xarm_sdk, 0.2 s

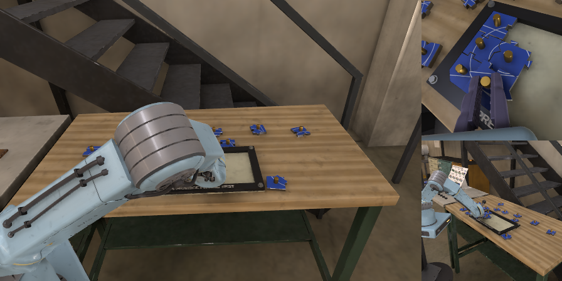R 514 86 53, 0 84 -54, 100 -1 -1, 13. Base. Camera 178 -485 594, 54 63 -56, 75 -66 -3
arm.set_servo_cartesian([513.7, 86.2, 52.9, -179.4, -57.3, 89.1])
arm.set_gripper_position(152)
base.move(0.0, 0.0, 0.0)

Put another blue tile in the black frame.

arm.set_servo_cartesian([513.8, 86.2, 50.2, -179.2, -57.4, 88.9])
arm.set_gripper_position(1)
